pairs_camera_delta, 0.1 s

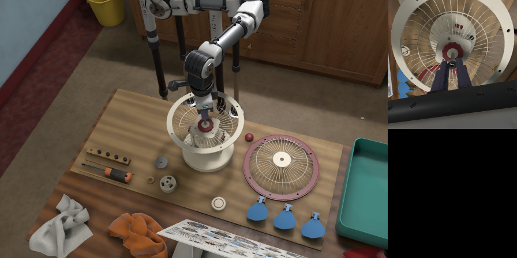R 32 -51 1313, 8 56 83, -15 -81 56, 16. Base. Camera 1297, -8 -56 -83

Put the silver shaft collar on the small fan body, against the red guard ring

position x=-1 y=+1 z=+2 rotation rx=-0.1 ry=+0.0 rz=-0.1 grip=-2 | base forward=+0 left=+0 turn_left=+0.0
